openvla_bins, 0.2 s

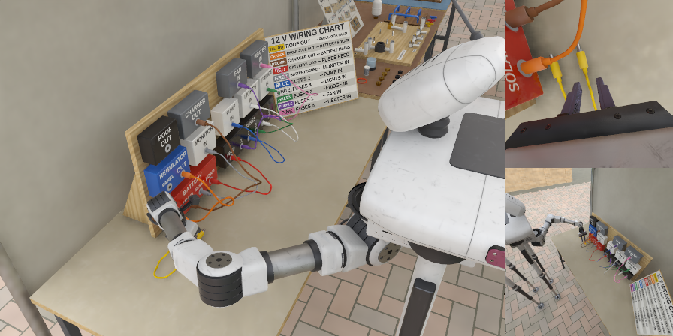R -189 223 1392, 22 54 81, 87 27 -42, 28. Base. Camera 1051, -4 -79 -61

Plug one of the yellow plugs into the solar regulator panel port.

130 125 130 134 128 125 66 128 128 128
